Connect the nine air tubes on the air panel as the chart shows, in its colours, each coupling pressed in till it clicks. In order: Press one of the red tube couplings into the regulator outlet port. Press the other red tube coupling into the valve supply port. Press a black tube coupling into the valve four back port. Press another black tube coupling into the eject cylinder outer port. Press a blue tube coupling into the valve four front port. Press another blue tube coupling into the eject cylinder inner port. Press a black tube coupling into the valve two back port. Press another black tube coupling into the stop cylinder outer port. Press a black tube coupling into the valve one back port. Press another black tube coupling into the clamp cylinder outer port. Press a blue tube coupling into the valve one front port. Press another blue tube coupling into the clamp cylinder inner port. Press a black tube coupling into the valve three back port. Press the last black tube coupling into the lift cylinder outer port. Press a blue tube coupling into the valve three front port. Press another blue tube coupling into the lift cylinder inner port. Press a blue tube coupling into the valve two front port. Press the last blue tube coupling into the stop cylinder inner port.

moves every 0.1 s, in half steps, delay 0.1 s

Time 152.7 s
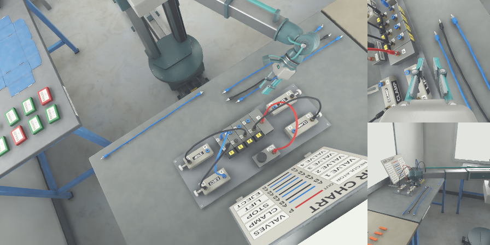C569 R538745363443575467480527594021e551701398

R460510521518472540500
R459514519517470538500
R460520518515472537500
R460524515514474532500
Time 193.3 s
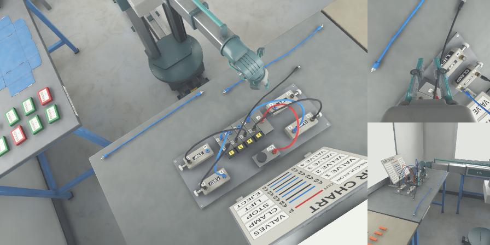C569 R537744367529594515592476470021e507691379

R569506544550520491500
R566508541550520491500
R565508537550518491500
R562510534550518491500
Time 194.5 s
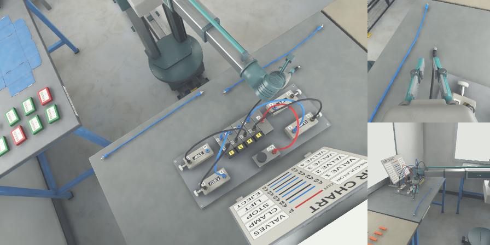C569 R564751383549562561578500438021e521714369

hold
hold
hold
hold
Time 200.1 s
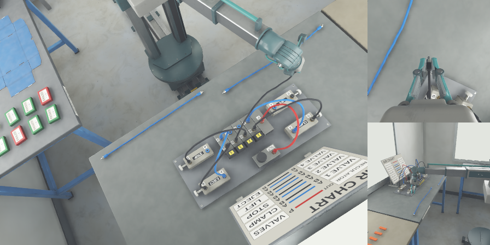C569 R572748383534591524586480453012e535697388

R486484475458476512500
R485484473456476513500
R485484473456476513500
R487482472456476513500
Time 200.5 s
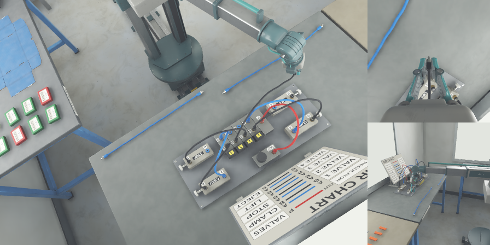C569 R570746379527596508592477468012e537692393

R487482472458476512500
R487480472458476512500
R487480472458476512500
R487480472458476515500
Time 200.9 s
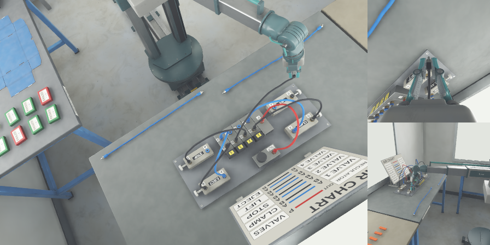C569 R568743375521597489596478485012e538689398

R487482472458476515500
R487482472456476513500
R488484471458474512500
R488486471458474512500
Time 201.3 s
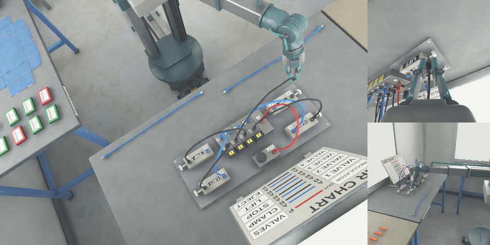C569 R566740371516594469599483502012e538688405

R490490467459476514500
R492496462459476514500
R495508454462480511500
R500518453468482509500
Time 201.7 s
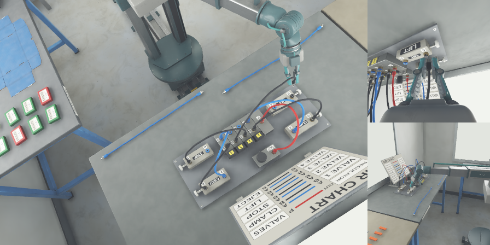C569 R564738366516586452598492518012e536691409

R501522457478488505500
R504522468
R502516480
R502508490
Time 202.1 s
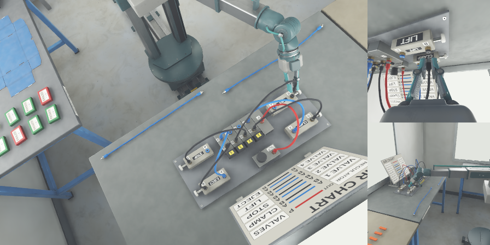C569 R564741359517579441596499527012e536697409

hold
hold
hold
R500508500
R501514502
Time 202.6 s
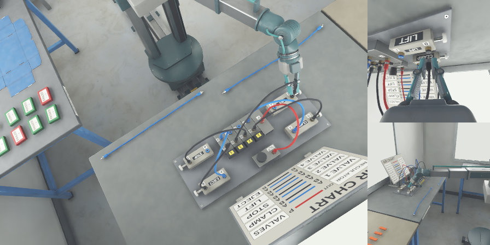C569 R564742358517579441596499527012e536698408

R501518502
R501520502
R502522499
R500524497
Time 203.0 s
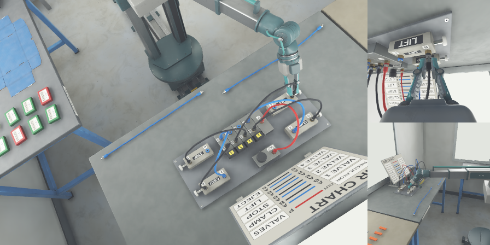C569 R564745358517579441596500527012e536700408

R502528496
R502530496
R502528496501500502500
hold
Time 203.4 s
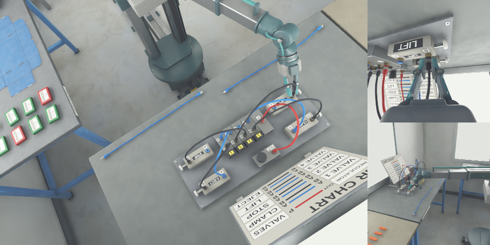C569 R564747358517578440596499527012e536702408

R502512499
R500504500
R500500500
R500498500
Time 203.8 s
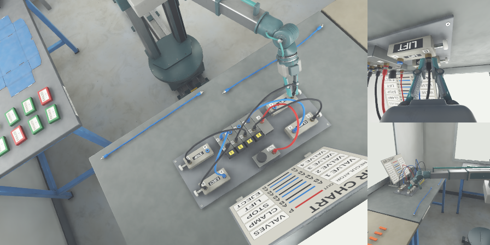C569 R564747358517578440596500527012e536703408

hold
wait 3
R500496503
hold
hold
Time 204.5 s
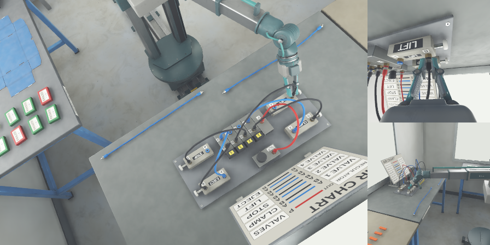C569 R565747358517579441596500527012e536702408

R500496503500500500514
R500496503500500500509
hold
hold
hold
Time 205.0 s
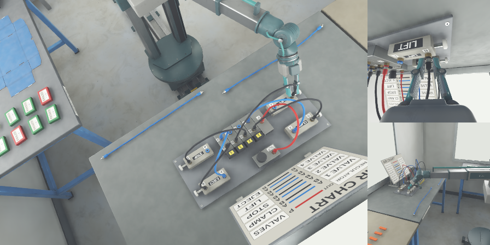C569 R565747358517579441596500527021e536701408

hold
R498498504
R496492511
R489484525501496504500
R480478538505490512500
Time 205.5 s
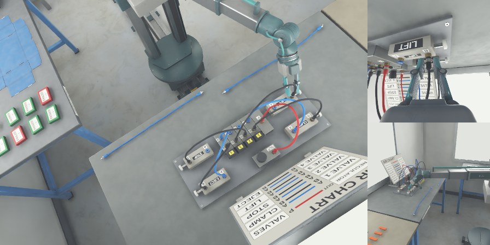C569 R564747359517579441596500527021e536701409

R471476546507484520500
R463480547510478528500
R458486541513474534500
R457492533514470538500
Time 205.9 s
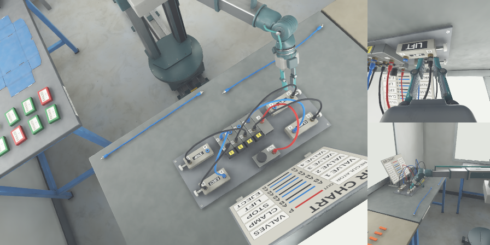C569 R561743365514582444594507534021e534697413

R458496528514470538500
R460500521514468541500
R460504518515470540500
R460506515515470540500
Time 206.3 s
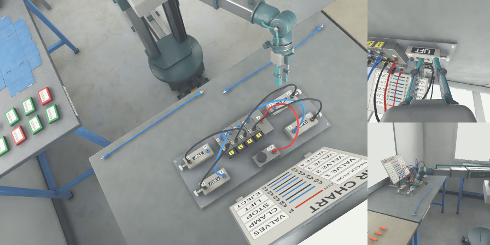C569 R554742369505587451584522549021e532693413

R462508514515470540500
R462506514515468540500
R463506513515468540500
R461506512515468540500
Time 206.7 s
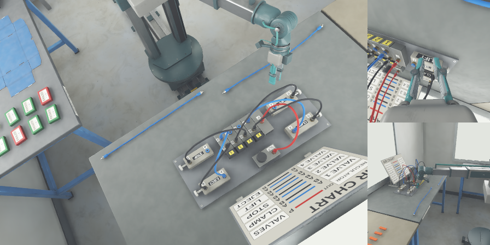C569 R548743372494591458569534564021e533692412

R461506512515470540500
R461506512515470540500
R461506512515470540500
R462506514515470540500
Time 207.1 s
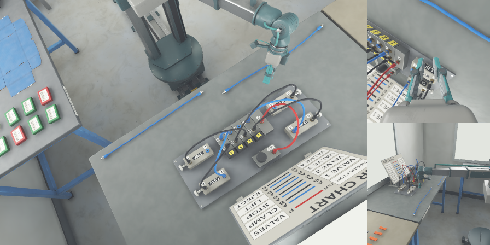C569 R542744374481591463549541577021e534693411

R461504512515470540500
R461504512515468540500
R462502511515468540500
R462504511515468540500
